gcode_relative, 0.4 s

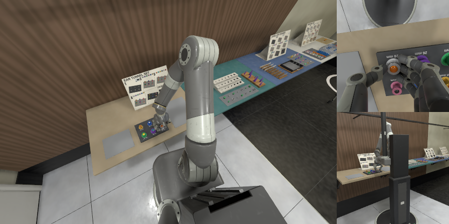R 450 63 43, 0 0 -100, -2 100 0, 30, tips 0 -25 175, 30 21 176, 0 28 178, -30 21 176. Base. Camera 10 136 871, 55 -16 -82, -28 -96 0

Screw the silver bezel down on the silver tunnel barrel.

G91 G1 X-1.1 Y0.9 Z-0.7 A0.0 B0.0 C-50.4 S15.1
M100 (thumb) 0.0 -5.0 2.3
M100 (index) 0.0 1.6 0.7
M100 (middle) 0.0 0.6 1.2
M100 (ring) 0.0 1.6 0.7
